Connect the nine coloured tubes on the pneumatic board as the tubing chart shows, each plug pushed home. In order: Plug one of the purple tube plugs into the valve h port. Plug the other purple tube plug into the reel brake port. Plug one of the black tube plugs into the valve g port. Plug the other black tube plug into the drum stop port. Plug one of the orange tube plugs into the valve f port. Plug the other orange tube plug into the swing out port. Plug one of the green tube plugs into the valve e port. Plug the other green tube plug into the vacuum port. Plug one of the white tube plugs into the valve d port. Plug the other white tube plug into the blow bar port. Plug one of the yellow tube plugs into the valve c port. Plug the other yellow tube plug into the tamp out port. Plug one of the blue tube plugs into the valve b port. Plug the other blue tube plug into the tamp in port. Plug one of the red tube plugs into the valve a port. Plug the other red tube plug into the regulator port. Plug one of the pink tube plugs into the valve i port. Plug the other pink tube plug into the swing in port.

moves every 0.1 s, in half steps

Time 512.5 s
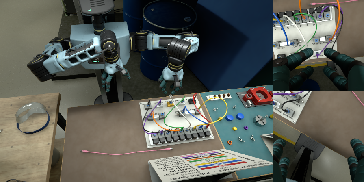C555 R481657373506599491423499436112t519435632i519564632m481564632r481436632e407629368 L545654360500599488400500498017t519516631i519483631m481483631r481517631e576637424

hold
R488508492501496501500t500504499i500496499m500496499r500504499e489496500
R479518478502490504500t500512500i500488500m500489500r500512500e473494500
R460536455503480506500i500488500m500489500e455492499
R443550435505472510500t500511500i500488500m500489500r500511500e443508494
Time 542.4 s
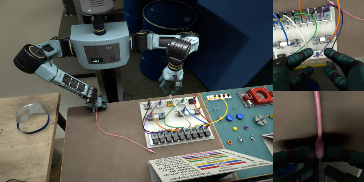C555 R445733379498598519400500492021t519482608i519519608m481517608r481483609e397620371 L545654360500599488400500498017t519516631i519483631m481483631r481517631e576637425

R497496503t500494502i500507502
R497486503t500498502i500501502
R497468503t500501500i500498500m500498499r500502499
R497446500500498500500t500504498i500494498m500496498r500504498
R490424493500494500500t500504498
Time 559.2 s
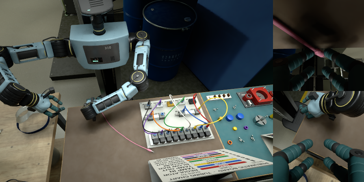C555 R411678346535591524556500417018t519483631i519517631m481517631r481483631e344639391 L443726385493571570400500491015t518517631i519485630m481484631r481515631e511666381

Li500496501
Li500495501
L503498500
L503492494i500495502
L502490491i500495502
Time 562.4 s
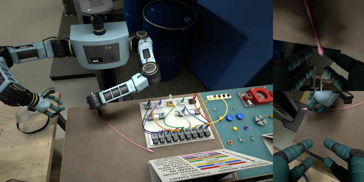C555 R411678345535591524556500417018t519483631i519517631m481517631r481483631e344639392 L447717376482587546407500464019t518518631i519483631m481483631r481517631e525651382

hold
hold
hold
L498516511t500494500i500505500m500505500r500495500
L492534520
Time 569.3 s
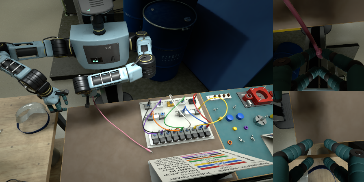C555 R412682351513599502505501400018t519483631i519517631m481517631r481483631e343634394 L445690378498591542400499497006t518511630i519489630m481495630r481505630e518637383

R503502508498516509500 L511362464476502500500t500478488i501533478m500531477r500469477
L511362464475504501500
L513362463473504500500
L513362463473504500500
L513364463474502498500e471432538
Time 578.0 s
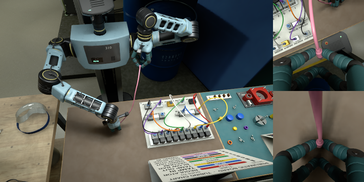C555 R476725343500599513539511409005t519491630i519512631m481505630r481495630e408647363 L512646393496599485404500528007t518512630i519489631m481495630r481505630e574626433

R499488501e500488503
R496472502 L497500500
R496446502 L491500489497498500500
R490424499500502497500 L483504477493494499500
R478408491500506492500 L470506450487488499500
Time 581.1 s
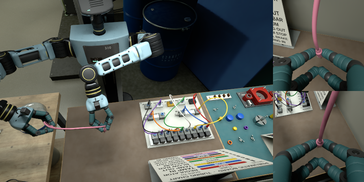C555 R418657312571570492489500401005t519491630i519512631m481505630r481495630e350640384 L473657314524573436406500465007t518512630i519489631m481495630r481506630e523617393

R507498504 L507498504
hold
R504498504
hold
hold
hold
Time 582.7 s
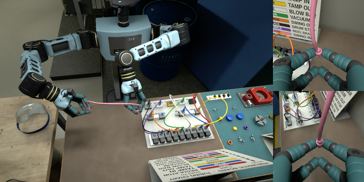C555 R454657334571570492489500401005t519491630i519512631m481505630r481495630e384640405 L509657335524573436406500465007t518512630i519489631m481495630r481506630e557617414

B488530500
B493516500
R493502499500500500500
hold
hold
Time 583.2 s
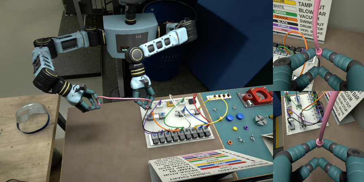C555 R461657338570571492489500401005t519491630i519512631m481505630r481495630e391640410 L516657339524573436406500465007t518512630i519489631m481495630r481506630e565617419

Rt500520489i500464475
hold
L507498507
hold
hold
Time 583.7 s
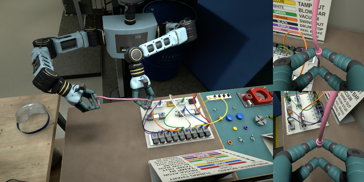C555 R461657338570571492489500401005t519491630i519512630m481505630r481495630e391640410 L516657340524573436406500465007t518512630i519489631m481495630r481506630e565617419

hold
hold
hold
hold
hold
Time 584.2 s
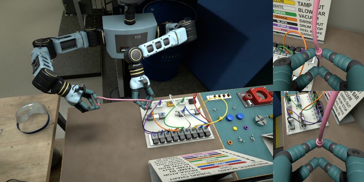C555 R461657338570571492489500401005t519491630i519512630m481505630r481495630e391640410 L515657340524573436406500465007t518512630i519489631m481495630r481506630e565617419

hold
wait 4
L501512501
L503530500500500497500
L503560497500500494500
L503586497501500493500
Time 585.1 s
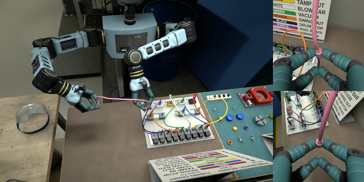C555 R461657338570571492489500401005t519491630i519512630m481505630r481495630e391640410 L516661339525573436406502465007t518512630i519489631m481495630r481506630e565618418

L504606496501500490500
R503500503 L504616496501500490500
R509502502 L505618494501500490500
R517506502500502500500 L510614495500500492500t500488495i500519491m500518490r500482490
R531514501500504500500 L520600496501500493500t500486493i500522488m500521487r500479487
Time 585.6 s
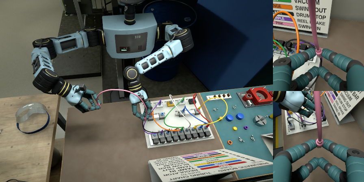C555 R461658338570571492489500401005t519491630i519512630m481505630r481495630e391640409 L516683337530571437407508465006t518511630i519489631m481495630r481505630e562627413

R545522501500506500500 L534582499t500484492i500526486m500524485r500476485
R555528499500508500500 L547560499t500482491i500529483m500527482r500473482
R559530500500508500500 L555544499t501487494i500521489m500520488r500480488
R561530502500508500500 L556532492t501492497i500516492m500514492r500486493
R557530500500508500500 L553526486
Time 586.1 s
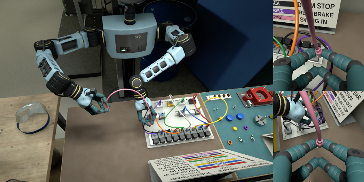C555 R471663337570571489484500401005t519491630i519512630m481505630r481495630e393641407 L525696336532571437407510465006t519511630i519489631m481495630r481505630e567631412

R548524501 L546522480
R535516500499504499500 L540518477
R523510502 L533514479
R511504502500502500500 L525510485
hold
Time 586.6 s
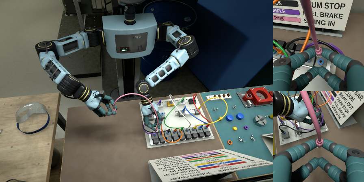C555 R478667337570571487481500402005t519491630i519512630m481505630r481495630e395641405 L532700332532571437407510465006t519511630i519489631m481495630r481505630e571634412

hold
hold
hold
L500514506507500501500
L498528509513500501500
L498542509513500501500
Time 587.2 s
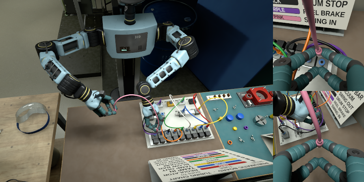C555 R478667337569571487481500402005t519491630i519512630m481505630r481495630e395641405 L533702332532573439407511465006t519511630i519489631m481495630r481505630e571635411

L499546507
L502544504
L502538504e491516495
R502498504 L503532503
L503526503
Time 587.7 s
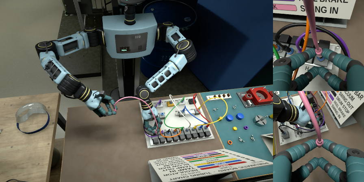C555 R478667337569571487481500402005t519491630i519512630m481505630r481495630e395641405 L533711332532575442407512465006t519511630i519489631m481495630r481505630e569639410

L500518503
hold
Lt500490496i500518491m500516491r500484491
Lt500487494i500522488m500520488r500480488
Lt500485493i500525486m500523486r500477486
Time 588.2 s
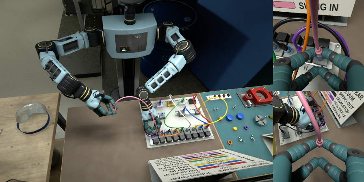C555 R478667337569571487481500402005t519491630i519512630m481505630r481495630e395641405 L532713332532575442407512465006t519511630i519489630m481495630r481505630e568640409

L504502501501500501500t500483491i500528483m500526483r500474483
Rt500520490i500464474 L503502503t500481490i500531480m500529480r500471480
Lt500479489i500534477m500531477r500469477
L503504503
L503510503
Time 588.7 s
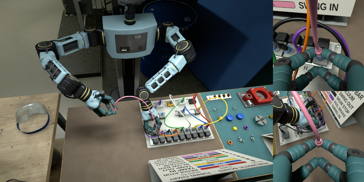C555 R478667337569571487481500402005t519490631i519511630m481505630r481495630e395641405 L532713332531575442407512465005t519510629i519490630m481495630r481505630e569640410

L503514503
L503518503
L501518501
L503520503501500501500
L504524501
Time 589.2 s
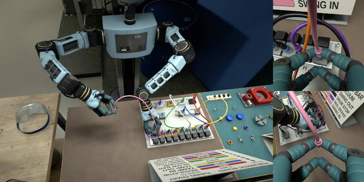C555 R478667337569571487481500402005t519490631i519511630m481505630r481495630e395641405 L532715333531575441407512465005t519510629i519490630m481495630r481505630e568641409

L503526500
L504528498
Rt500522488i500466476 L503528500
L504530501
L506530500
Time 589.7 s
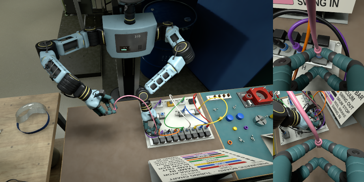C555 R478667338569571486481500402005t519490631i519511630m481505630r481495630e395641405 L532716333531574441407511465004t520510629i519489630m481495630r481505630e568642409

L504500498503500500500
hold
L507488493501500501500t499486493i500528483m500527481r500473482
L505492494t500490496i500522488m500522487r500478487
Lt500494498i500517492m500517491r500484491
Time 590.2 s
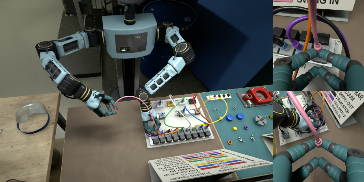C555 R478667337569571487481500402005t519490631i519511630m481505630r481495630e395641405 L532717333531575442407512465000t518507628i519491630m481495630r481505630e568642409

Lt500498500i500511496m500511495r500490495
L507494495500500500500t500501501i500506498m500506498r500495498
L507494495
L507492495t500499500
Lm500507497
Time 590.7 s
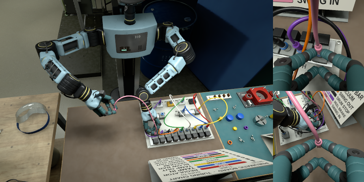C555 R478667337569571487481500402005t519490631i519511630m481505630r481495630e395641405 L532716333531576442407512466004t518510629i519490630m481494631r481506630e569642409

L504494496t501498500r500493497
Lt501497499i500508496m500508496r500492496
Lt501496499i500509496m500510495r500491496
Lt501495498i500511495m500511494r500489495
hold
Lt501498499i500507497m500507497r500493497
L501500501500500500500
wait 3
L501498501
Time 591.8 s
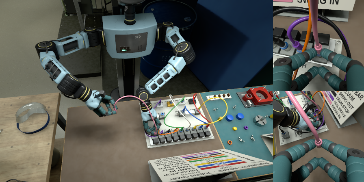C555 R478667337569571487481500402005t519490631i519511630m481505630r481495630e395641405 L532716333531576443407512466004t519510629i519490630m481494630r481506630e568642409

hold
Rm500470477r500530477
Rm500471477r500529477
Ri500466477m500472477r500528477 Lm500507497
Rm500472478r500529478 L504498498t500498500i500505498m500505498r500495498
Rm500471478 L504494496t500501501i500501499m500499499r500501499
Rm500472478r500528479 L505494494t500504501i500496500m500493500r500508500
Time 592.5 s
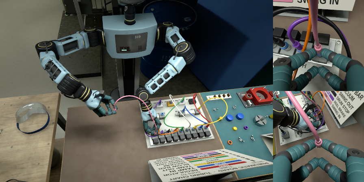C555 R478667337569571487481500402005t519490631i519511630m481505629r481495629e395641405 L532716333531576443407512466006t518511630i519489630m481493630r481507630e569642409

Rm500471479r500529478 L505494494t500505502i500495501m500491501r500509501
Rm500472479r500528478 Lt500504501i500495501m500491501
Rm500471479r500530478 Lm500493501r500505501
hold
Li500498500m500497500r500504500
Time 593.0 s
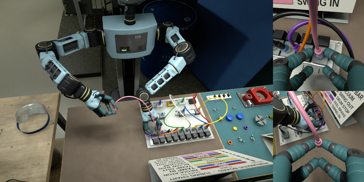C555 R478667337569571487481500402005t519490631i519511630m481505629r481495629e395641405 L532716332531576442407512466016t519516631i519484631m481482632r481516631e569641409

L500496506t500501500i500497500m500497500r500504500
L499490510m500498499
L494478519
L488466527
L483450539m500501500r500499500
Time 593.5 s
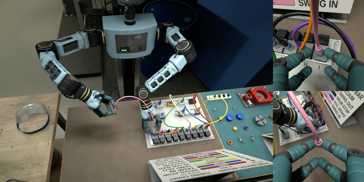C555 R478667337569571487481500402005t519490631i519511630m481505629r481495629e395641405 L531712335531576442407512466019t519517631i519481631m481480631r481519631e569639410

L477438549i500501500m500502500
L471424558r500498500
L468414568m500502501
L465406574i500501500
Rt500523487i500467478m500470479 L462402577m500501500
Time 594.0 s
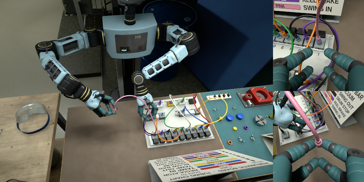C555 R478667337569571487481500402005t519490631i519511630m481505629r481495629e395641405 L525698346530575442407511466018t519517631i519482631m481483631r481517631e571630413

R507498507500504500500 L464400575503498500500
R515498511500508500500 L465400574506498503500
R529498519501516501500 L468402568513500507500
R545496528501526501500 L471404561522500512500
R547496529501526501500e500498500 L479422546525500512500
